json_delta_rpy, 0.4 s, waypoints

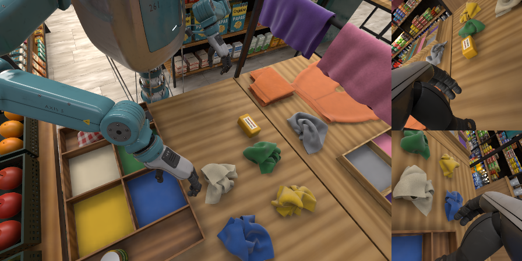R 507 -443 909, 6 -24 -97, 96 29 -1, 72, tips 15 3 124, 21 90 125, 4 90 125. L 349 74 873, 0 0 -100, -99 13 0, 49, tips 15 -15 124, 21 -79 125, 4 -79 125. Base. Camera 605 -533 1379, -26 47 -85, 84 54 4

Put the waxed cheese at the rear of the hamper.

{"right": {"position": {"x": 36.0, "y": 159.5, "z": 5.4}, "rotation": {"roll": 3.7, "pitch": 0.6, "yaw": 17.5}, "thumb": {"thumb_x": 0.0, "thumb_y": 0.2, "thumb_z": 0.0}, "index": {"index_x": 0.0, "index_y": 0.2, "index_z": 0.0}, "middle": {"middle_x": 0.0, "middle_y": 0.2, "middle_z": 0.0}}, "left": {"position": {"x": 0.0, "y": -0.3, "z": 0.3}, "thumb": {"thumb_x": 0.0, "thumb_y": 0.8, "thumb_z": 0.1}, "index": {"index_x": 0.5, "index_y": -0.2, "index_z": 0.1}, "middle": {"middle_x": 0.0, "middle_y": 0.1, "middle_z": 0.1}}, "base": {"forward": 0.0, "left": -0.1, "turn_left": 0.0}}
